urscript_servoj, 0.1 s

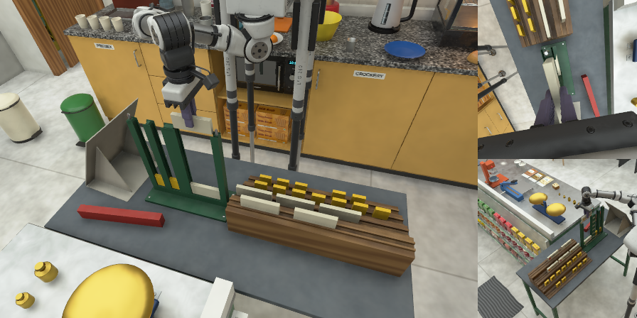R joints 57 110 -72 98 -67 104 -43, 710 -29 351, 0 0 -100, 100 0 0, 11. Torso joints 684. Base. Camera 1222 302 803, -65 -27 -71, -32 95 -6
servoj([0.9898, 1.9133, -1.2562, 1.7161, -1.1751, 1.8137, -0.7418])
rq_move(230)
set_torso([0.684])
set_base([0.000, 0.000, 0.0000])

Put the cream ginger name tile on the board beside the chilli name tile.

servoj([0.9927, 1.9054, -1.2623, 1.7271, -1.1817, 1.8056, -0.7373])
rq_move(255)
